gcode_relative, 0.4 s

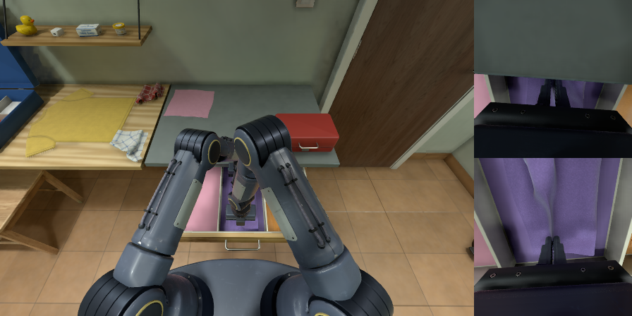R 363 -14 703, 0 0 -100, -2 -100 0, 2. L 556 -18 704, 0 1 -100, -2 -100 -1, 7. Base. Head 0 52. Camera 49 0 1536, 61 0 -79, 0 -100 0

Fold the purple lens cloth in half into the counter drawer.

T1 G91 G1 X0.8 Y4.6 Z0.1 A-0.1 B0.1 C0.1 S20.4
T2 G91 G1 X0.0 Y4.7 Z0.5 A0.0 B0.0 C0.1 S23.1
